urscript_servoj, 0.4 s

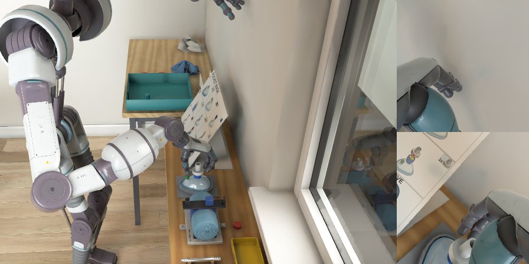R joints 32 43 -45 120 31 -66 23, 555 -103 89, 4 -1 -100, 85 53 3, 56, tips 21 20 153, 34 96 155, 9 96 155. L joints -25 147 53 129 -112 95 6, 623 167 638, 82 -6 -57, -11 -99 -4, 119, tips 21 13 152, 30 -130 154, 6 -130 154. Torso joints 561. Camera 773 -1442 1131, -14 83 -54, 98 19 4
servoj([0.5539, 0.7426, -0.7817, 2.0954, 0.5481, -1.1576, 0.3988]) # right
rq_move(135) # right
set_thumb([0.021, 0.020, 0.153]) # right
set_index([0.034, 0.096, 0.155]) # right
set_middle([0.009, 0.096, 0.155]) # right
servoj([-0.4392, 2.5651, 0.9163, 2.2490, -1.9461, 1.6539, 0.1012]) # left
rq_move(0) # left
set_thumb([0.021, 0.013, 0.152]) # left
set_index([0.030, -0.130, 0.154]) # left
set_middle([0.006, -0.130, 0.154]) # left
set_torso([0.561])

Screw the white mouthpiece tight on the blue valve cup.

servoj([0.7486, 0.8210, -0.9111, 1.9200, 1.2323, -1.0109, -0.4514]) # right
rq_move(134) # right
set_thumb([0.021, 0.019, 0.153]) # right
set_index([0.034, 0.096, 0.154]) # right
servoj([-0.4379, 2.5641, 0.9165, 2.2495, -1.9459, 1.6538, 0.1004]) # left
